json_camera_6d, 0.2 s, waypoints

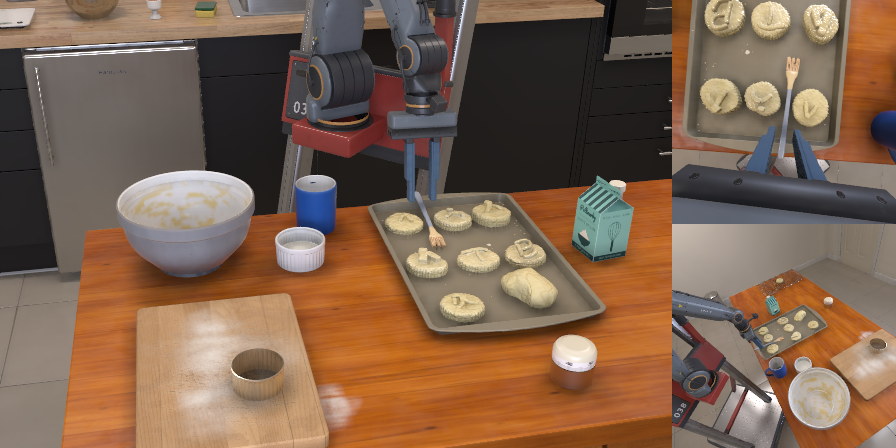R 171 -59 1742, 2 95 30, -99 6 -12, 32. Camera 798, 0 -89 -46
{"arm": {"position": [0.171, -0.059, 1.742], "rotation": [0.134, 0.298, -0.945, -0.991, 0.064, -0.120], "gripper": 0.032}}

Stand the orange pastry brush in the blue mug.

{"arm": {"position": [0.170, -0.045, 1.746], "rotation": [0.141, 0.296, -0.945, -0.990, 0.068, -0.126], "gripper": 0.032}}
